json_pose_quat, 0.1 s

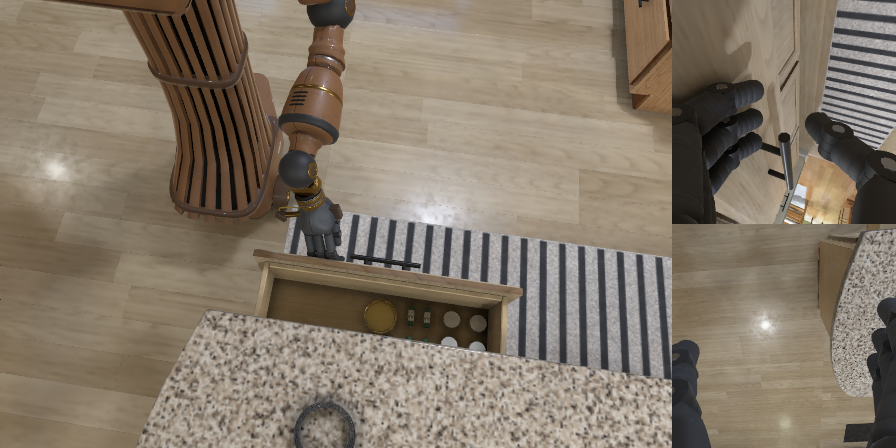R 673 7 679, 0 0 -100, 0 100 0, 126, tips 0 -75 145, 23 74 147, 0 74 147, -23 74 147. L 423 470 61, 38 36 -85, -93 14 -35, 31, tips 0 25 145, 23 -23 146, 0 -24 146, -23 -24 147. Camera 753 524 1134, -34 -5 -94, -15 99 0
{"right": {"position": [0.673, 0.007, 0.679], "rotation": [0.000, 0.000, 1.000, 0.000], "gripper": 0.126, "thumb": [0.000, -0.075, 0.145], "index": [0.023, 0.074, 0.147], "middle": [0.000, 0.074, 0.147], "ring": [-0.023, 0.074, 0.147]}, "left": {"position": [0.423, 0.470, 0.061], "rotation": [0.271, -0.657, 0.703, 0.002], "gripper": 0.031, "thumb": [0.000, 0.025, 0.145], "index": [0.023, -0.023, 0.146], "middle": [0.000, -0.024, 0.146], "ring": [-0.023, -0.024, 0.147]}}

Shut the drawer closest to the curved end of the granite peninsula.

{"right": {"position": [0.674, 0.007, 0.678]}, "left": {"position": [0.477, 0.470, 0.054], "rotation": [0.275, -0.655, 0.703, -0.040], "gripper": 0.034, "thumb": [0.000, 0.026, 0.145], "index": [0.023, -0.027, 0.147], "middle": [0.000, -0.025, 0.147]}}
